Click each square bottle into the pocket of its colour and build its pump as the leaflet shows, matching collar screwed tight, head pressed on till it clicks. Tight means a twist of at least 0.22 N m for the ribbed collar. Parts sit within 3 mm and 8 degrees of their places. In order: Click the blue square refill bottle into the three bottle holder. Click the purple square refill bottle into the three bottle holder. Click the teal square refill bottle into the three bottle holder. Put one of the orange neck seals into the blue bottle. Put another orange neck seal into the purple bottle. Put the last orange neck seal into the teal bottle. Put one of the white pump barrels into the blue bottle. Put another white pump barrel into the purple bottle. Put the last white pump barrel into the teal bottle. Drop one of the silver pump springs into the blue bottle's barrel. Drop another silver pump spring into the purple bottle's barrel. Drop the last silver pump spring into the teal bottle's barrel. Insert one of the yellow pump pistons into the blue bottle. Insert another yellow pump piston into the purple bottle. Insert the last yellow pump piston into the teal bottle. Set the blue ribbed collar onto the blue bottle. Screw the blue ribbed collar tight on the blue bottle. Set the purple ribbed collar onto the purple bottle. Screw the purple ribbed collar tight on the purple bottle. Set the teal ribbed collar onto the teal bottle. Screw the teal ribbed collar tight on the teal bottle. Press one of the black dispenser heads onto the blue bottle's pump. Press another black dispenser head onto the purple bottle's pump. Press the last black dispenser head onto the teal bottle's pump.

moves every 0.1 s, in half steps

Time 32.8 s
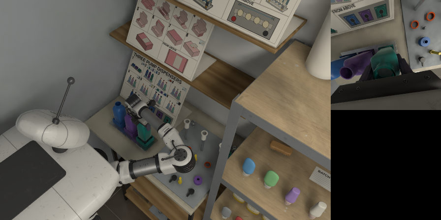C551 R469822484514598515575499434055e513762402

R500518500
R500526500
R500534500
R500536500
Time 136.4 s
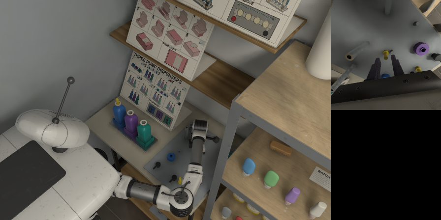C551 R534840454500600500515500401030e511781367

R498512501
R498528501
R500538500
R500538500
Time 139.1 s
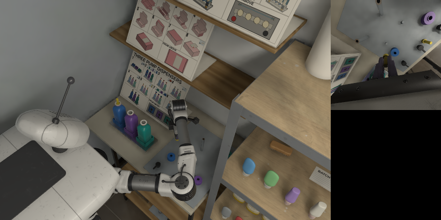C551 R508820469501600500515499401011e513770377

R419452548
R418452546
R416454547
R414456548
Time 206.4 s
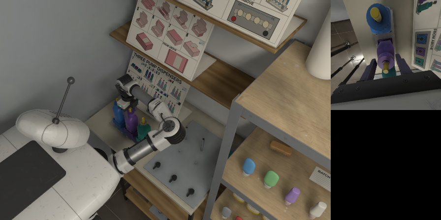C551 R450816500501600499561500579054e503750427

hold
hold
hold
R502498499500456500500e506520504
R502498499500412500500
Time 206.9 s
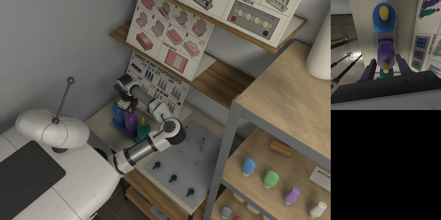C551 R450815500501600499543500591054e504751427

R502500499500394500500
R502500499500392500500
R500500500500392500500
R500500500500392500500e508536507
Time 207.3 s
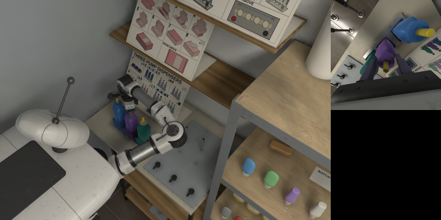C551 R450815500501600500475500597054e506758428

R502500499500392500500
R502500499500394500500
R500500500500394500500
R500500500500392500500
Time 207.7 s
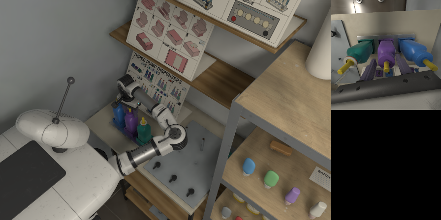C551 R451815499500600500414500551054e507765429

R500500500500392500500
R502500499500392500500e503528505
R500500500500392500500
R500502500500392500500e501508502
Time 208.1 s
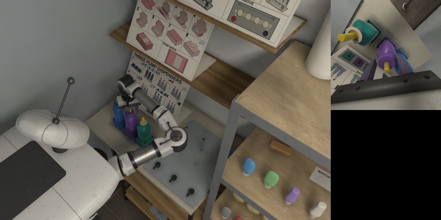C551 R451815499500600500406500465054e508770430

R501500502502394499500e499490498
R501500502500394500500
R500500500500392500500
R500500500500392500500e500502500
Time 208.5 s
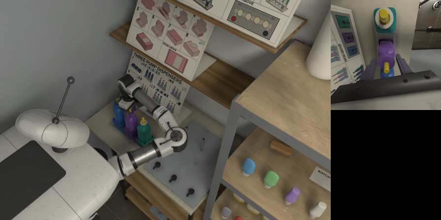C551 R451815500500600500458500409054e508771431

R500500500500392500500e497486499
R500500500500392500500
R498500501500392500500
R498500501500392500500e498492501
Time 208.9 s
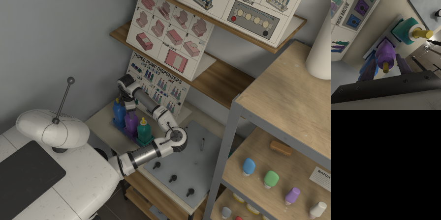C551 R451815500500600500525500403054e508771431

R500500500500394500500e500486496
R500500500500394500500
R500500500500392500500e500512504
R498500501500398500493e497484499
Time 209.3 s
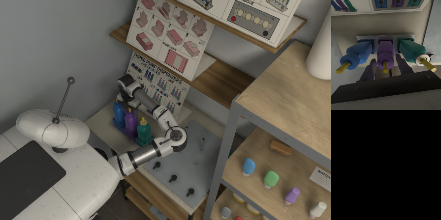C551 R451815500500600499591500458054e507771431

R500500500500436500500
R500500500500476500500
R500500500500496500504
R500500500
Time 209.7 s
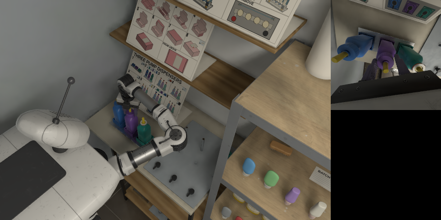C551 R450815500500600499597500476047e507768431

R500500500500500500493
hold
hold
R500500500500502500504
R500500500500502500493
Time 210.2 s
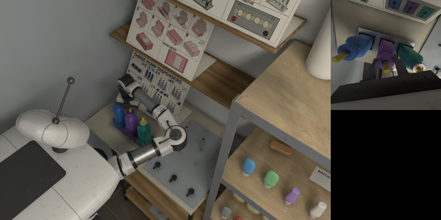C551 R450815500500600499597500476042e507768431

hold
hold
R500500500499500498504
hold
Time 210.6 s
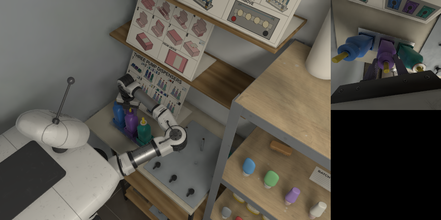C551 R450815500500600499597500476042e507768431

R502500499500506500500
R502500499500542500500
R502500499500584500500
R500500500499604498500
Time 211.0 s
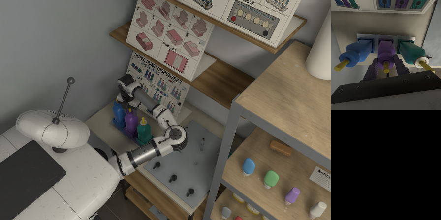C551 R451815500499600499585500448042e507766430

R500500500499606498500
R502500499500606500500
R502500499500608500500
R502500499500608500500
